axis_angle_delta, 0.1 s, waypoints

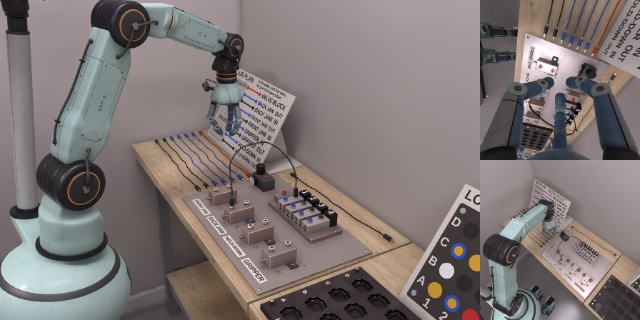R 463 80 213, -3 0 -100, 94 -34 -3, 24, tips 0 -20 147, 17 10 147, -17 10 147. Camera -279 -1015 755, 53 73 -44, 81 -59 -2

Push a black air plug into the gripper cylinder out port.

position: -1.9 2.3 -2.1; rotation: 0.03 0.09 1.00 21.2; gripper: 2.4; thumb: 0.0 0.0 0.0; index: 0.0 0.0 0.0; middle: 0.0 0.0 0.0
